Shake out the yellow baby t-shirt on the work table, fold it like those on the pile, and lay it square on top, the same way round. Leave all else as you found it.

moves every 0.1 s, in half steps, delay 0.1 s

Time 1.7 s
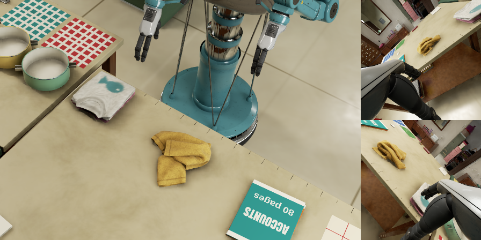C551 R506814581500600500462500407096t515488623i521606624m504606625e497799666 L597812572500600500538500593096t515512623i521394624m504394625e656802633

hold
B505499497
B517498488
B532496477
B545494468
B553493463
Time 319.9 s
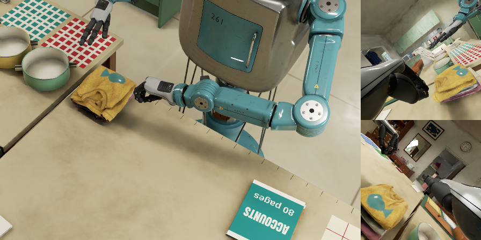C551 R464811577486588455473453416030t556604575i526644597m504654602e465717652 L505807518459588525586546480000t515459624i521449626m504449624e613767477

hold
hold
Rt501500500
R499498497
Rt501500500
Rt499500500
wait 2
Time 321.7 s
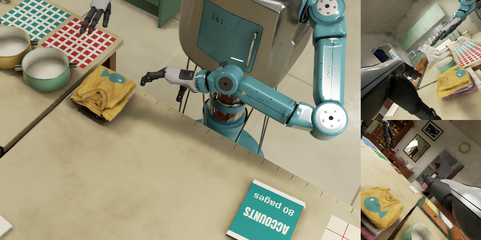C551 R464803582486588455473453416030t555604574i526644597m504654602e469707652 L518798520457589517588545486096t515512623i521399626m504394625e626773478

R499480515 L536478509496492498500
R500482513 L536478509496492498500
R499486511 L529482505
R501490507 L519488502498496499500
R500494504 L509494500
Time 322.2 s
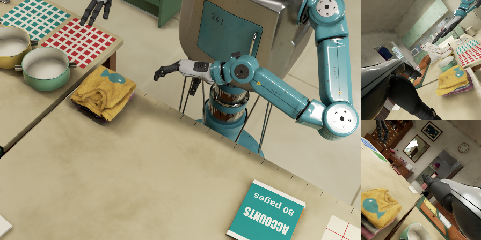C551 R464798586486588455473453416030t555604574i526644597m504654602e473701652 L527793521457589512589544491096t515512623i521399626m504394625e632773478

hold
hold
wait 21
Rt511492505i499495506m500497503
Rt523468520i497484515m500488511
Rt514438538i496472522m500471519
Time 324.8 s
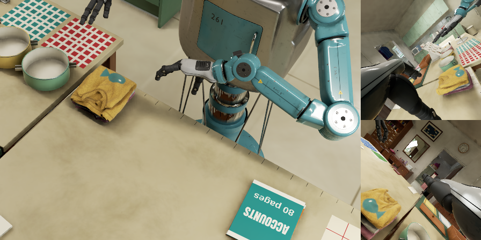C551 R464797586486588455473453416031t558602575i526643598m504653602e474700651 L528792521457590511589544492096t515512623i521399626m504394625e633773478

Rt479416544i496474518m500465518
Rt441415530i498482511m500468512
Rt450444512i499487506m500481505
Rt468471498
Rm500497500
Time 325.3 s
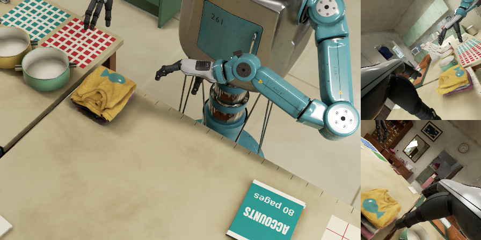C551 R464797586486588455473453416091t537506626i522612622m504612625e474700651 L528792521457590511589544492096t515512623i521399626m504394625e633773478

Rt493495499
hold
hold
hold
hold
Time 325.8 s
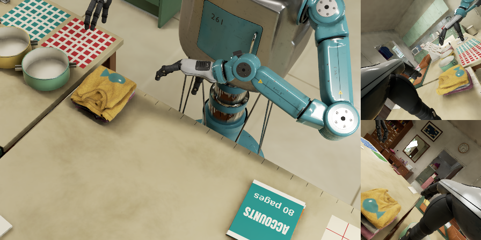C551 R464797586486588455473453416096t515487623i521606624m504606625e474700651 L528792521457590511589544492096t515512623i521399626m504394625e633773478

hold
hold
hold
hold
hold
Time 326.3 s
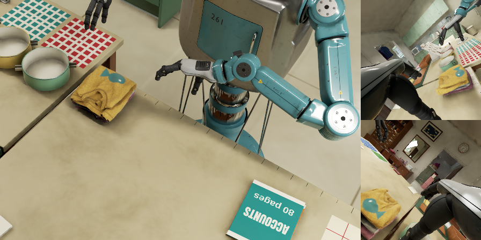C551 R464797586486588455473453416096t515488623i521606624m504606625e474700651 L528792521457590511589544492096t515512623i521399626m504394625e633773478

hold
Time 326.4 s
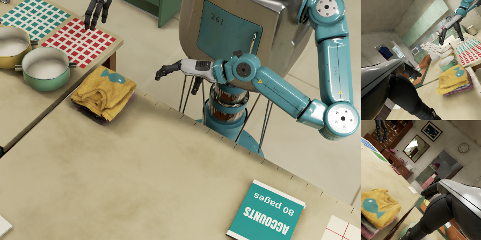C551 R464797586486588455473453416096t515488623i521606624m504606625e474700651 L528792521457590511589544492096t515512623i521399626m504394625e633773478

hold
hold
hold
hold
hold
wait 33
done
